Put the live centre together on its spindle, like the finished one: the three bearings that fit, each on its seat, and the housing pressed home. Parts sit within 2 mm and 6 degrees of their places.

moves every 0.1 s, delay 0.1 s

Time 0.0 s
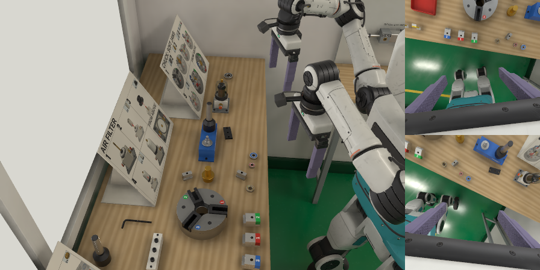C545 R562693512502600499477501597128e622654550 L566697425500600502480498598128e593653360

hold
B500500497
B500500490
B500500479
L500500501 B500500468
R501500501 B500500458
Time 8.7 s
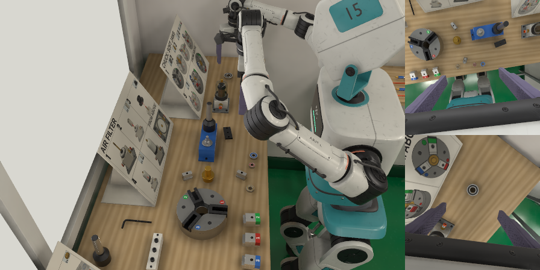C545 R534748624498600494594504533128e603693598 L532697487501600502513498599128e536652416

R498499503e498496499
Re499500501
R500500501
hold
hold
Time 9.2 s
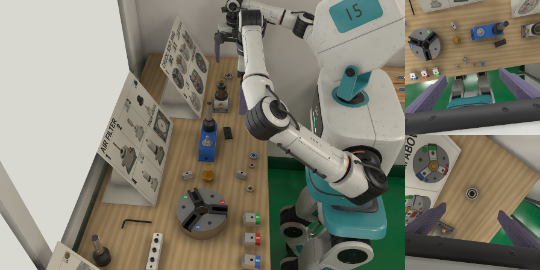C545 R532747626499600498595502531128e601693597 L532697487501600502513498599128e537652416

R500501500500500500460 L500501496500499500460
R500501500500500500460 L500501492500498500460
R499502501500500500460 L500501485500497500460e501493483
R498504501 L500501479500495500500e502492477
R499504502 L500501473500494500460e502493471
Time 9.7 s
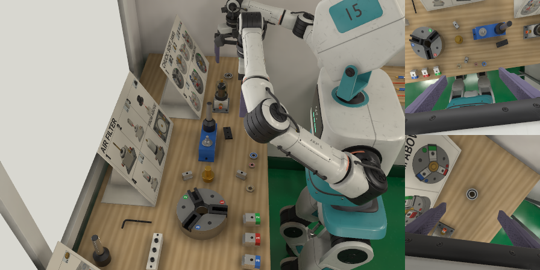C545 R532748626499600498595502531128e601693597 L532697484500600502510498599121e536651412

R499504502500500500460 L499500467500493499460e505491466
R498505503500500500468 L498501462500491499470e505493461
R497507503 L497503458500490500500e504500459
R497508503 L495503454500489500500e504504456
R498509504 L493502450499488500500e507506454
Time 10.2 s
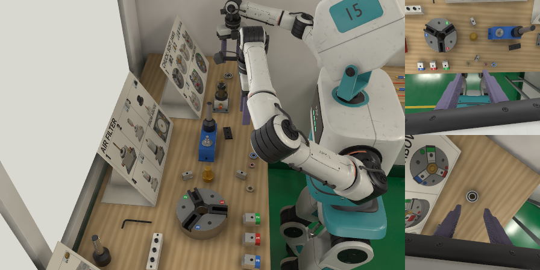C545 R531751628499600498595502531056e600693597 L531698465500600502495498600050e538648393

R498509504 L495503447499488499500e510508454
R498509504 L497506447499488499500e512511454
R498509504 L495508448499488500500e514514455
R499509504 L493510448499488500500e515517457
R499509502 L492513448499488500500e517519459
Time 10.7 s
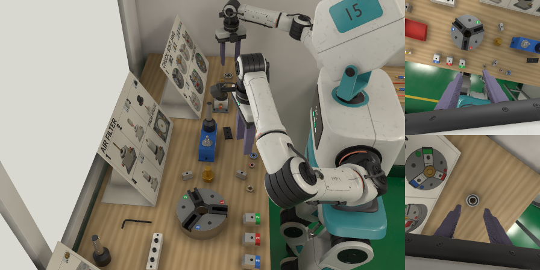C545 R530756630499600498595501531056e598695597 L528701438500600502473498596050e544653367

R499509501 L491516449499488499500e518521462
R500510501 L489518451500488499500e519523465
R500510502 L487521452499488500500e519523469
R500509501 L487523454499488500500
R499509500 L487525455499487500500
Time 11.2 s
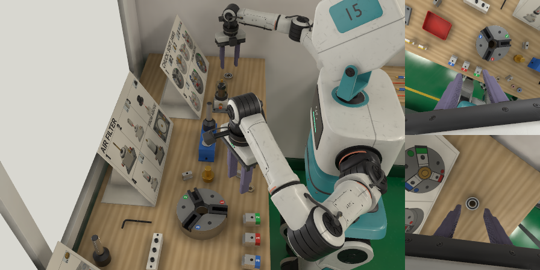C545 R530761631499600498595501531056e597696596 L523710410500600502452498588050e554665346

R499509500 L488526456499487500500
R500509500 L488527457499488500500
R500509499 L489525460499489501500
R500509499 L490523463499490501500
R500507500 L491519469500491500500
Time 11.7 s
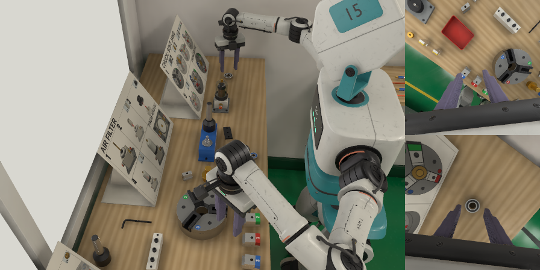C545 R530766631499600498595501531056e597697596 L516724387500600502433498574050e564679335

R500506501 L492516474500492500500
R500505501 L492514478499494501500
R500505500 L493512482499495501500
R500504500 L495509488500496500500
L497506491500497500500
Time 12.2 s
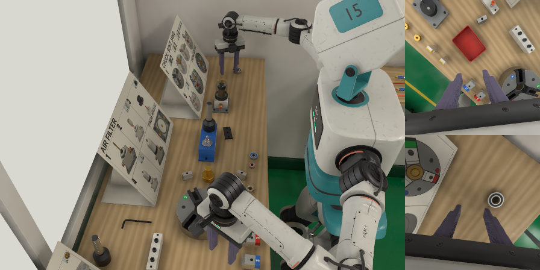C545 R530769631499600498595502531056e597698596 L511733373499600502424498564050e570684331

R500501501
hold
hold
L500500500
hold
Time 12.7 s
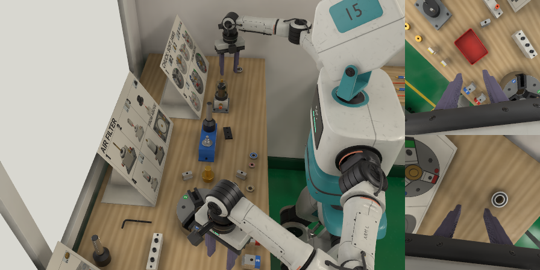C545 R530770631499600498595502531056e596698596 L511734371499600502422498562050e571685330

R503498502500501500500
R506495506
R511492511500502500500
R514492514500503500500
R516495515500503500500
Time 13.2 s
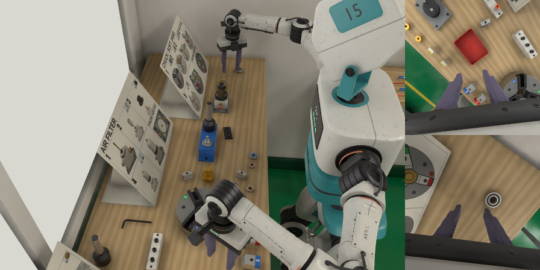C545 R533768634499600498596501529056e598698597 L511734371499600502422498562050e571685330

R516500516500503500500
R516505515500503500500
R514509514501503500500
R511509510501502500500
R507506505500502500500
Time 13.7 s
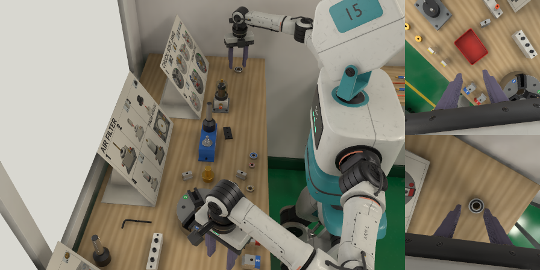C545 R541769642499600499597501524056e602698598 L511734371499600502422498562050e571685330

R504503502
hold
hold
hold
R500502502
R500505503
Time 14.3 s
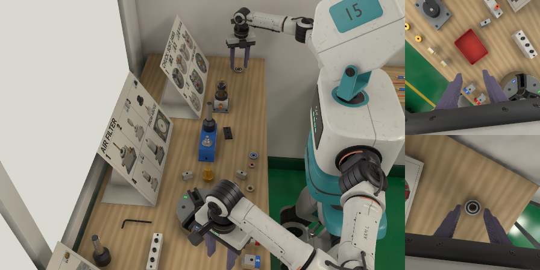C545 R543771643499600498597502522056e604698598 L511734371499600502422498562050e571685330

R500508503
R499509502
R500509501
R500507500
R500504500
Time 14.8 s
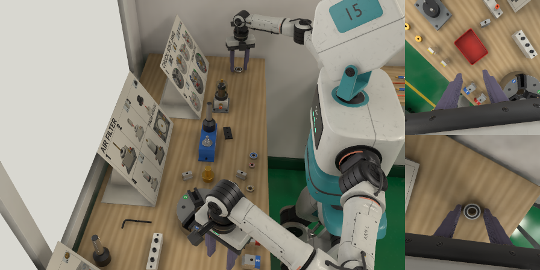C545 R543775644499600498597501522056e602699597 L511734371499600502422498562050e571685330

hold
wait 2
R500500500500500500460
R500500500500500500460
R500500500500500500460
R500500500500500500460
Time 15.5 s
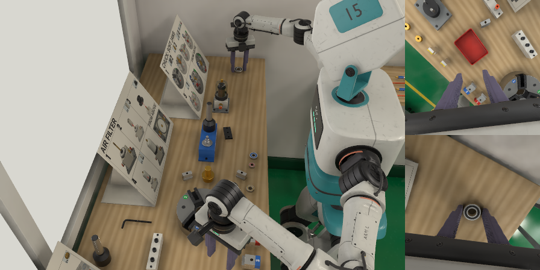C545 R543776644499600498597502522041e602699597 L511734371499600502422498562050e571685330

R500500500500500500490
R500500500500500500490
R500500500500500500490
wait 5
R501497500
R501494501
R500490501
R500487501
R500482501
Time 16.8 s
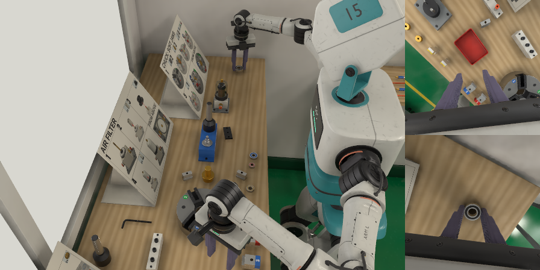C545 R543773644499600498597502522040e602699597 L511734371499600502422498562050e571685330

R500478500
R499476498
R499474496500501500500
R501471490
R503469484
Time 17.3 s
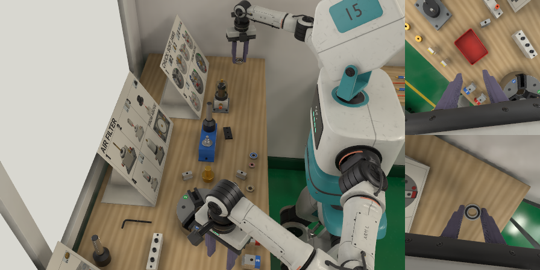C545 R543761644499600498598502522040e603696598 L511734371499600502422498562050e571685330

R503472476
R502475468
R502478461499501499500
R502478456
R503481453499501500500
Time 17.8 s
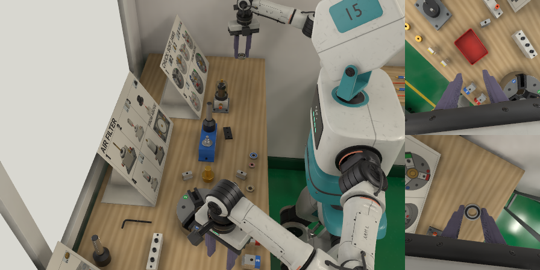C545 R544747629499600499598501521040e612693599 L511734371499600502422498562050e571685330

R504484452
R503486453
R502487453
R501490454499501499500
R500491454
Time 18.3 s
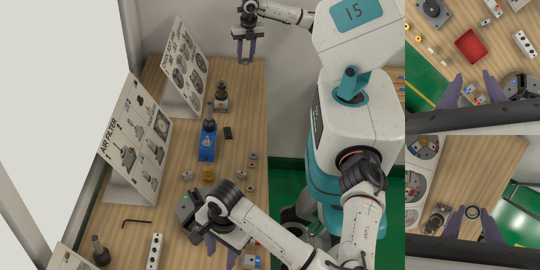C545 R545738604498600500598502520040e618693599 L511734371499600502422498562050e571685330

R499491453498501500500
R500491453
R499492452e486495499 Le500500501
R497494451499501499500e481494499
R495495450e477493498
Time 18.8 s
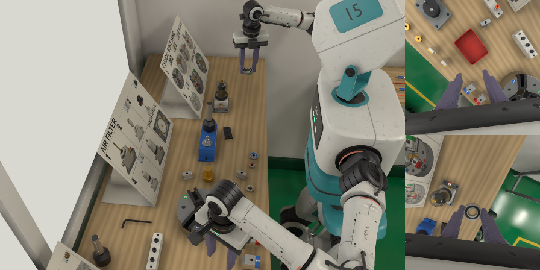C545 R545733579499600499598501518040e613692599 L511734371499600501422498562050e571685330

R495497450e474494497
R494498452e470496495
R493500453499501500500e468496493
R491502453
R490501454
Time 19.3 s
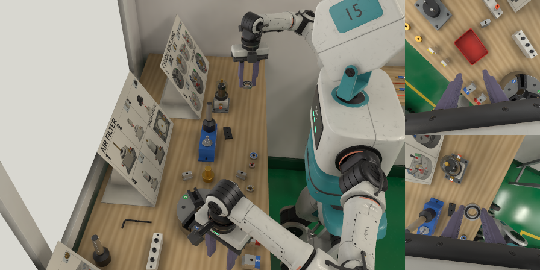C545 R542732553499600499599501517040e598689596 L511734371499600501422498562050e571685330

R490501455
R489501456499501501500
R485502458
R481502461
R479504466
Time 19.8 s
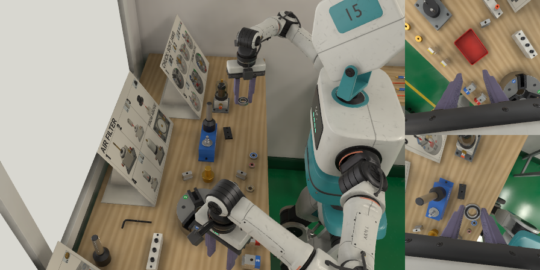C545 R536732529499600499599501515040e577686588 L511734371499600501422498562050e571685330

R477505471500501500500e473496479
R476504478
R475504484
R476505488
R479505490
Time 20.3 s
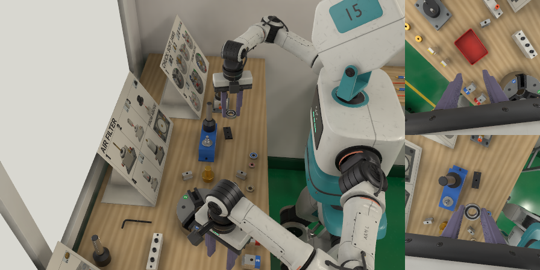C545 R523735515500600499599500514040e562685576 L511734371499600502422498562050e571685330

R483504493
R487503495
R491502497
R494502497
hold
